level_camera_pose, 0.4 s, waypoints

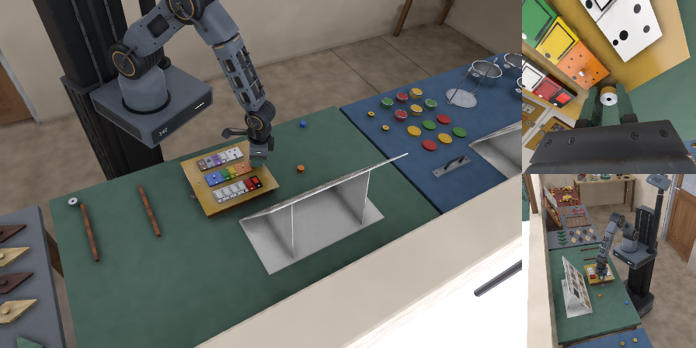R 42 846 741, 1 100 0, 0 0 100, 25. Base. Camera 919, 5 78 63, 100 -6 0
R511712435501600500500500600025 B500500500

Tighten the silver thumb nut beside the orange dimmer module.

R510712435501600500484500599036
